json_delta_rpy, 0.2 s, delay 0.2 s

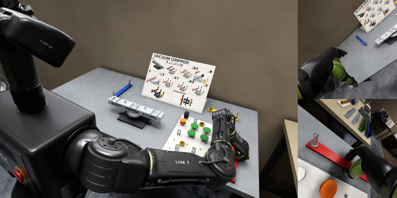R 574 -485 7, 0 0 -100, 12 -99 0, 25, tips 15 28 124, 24 68 125, 6 69 124, -10 41 58, -21 40 53. L 331 420 378, 0 0 -100, -100 0 0, 96, tips 15 12 123, 21 -106 124, 4 -106 125, -13 -107 122, -28 -104 102. Base. Camera -152 -434 660, 73 43 -53, 54 -84 6

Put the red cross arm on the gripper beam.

{"right": {"position": {"x": -13.8, "y": 0.3, "z": 40.9}, "grip": 0.11}}
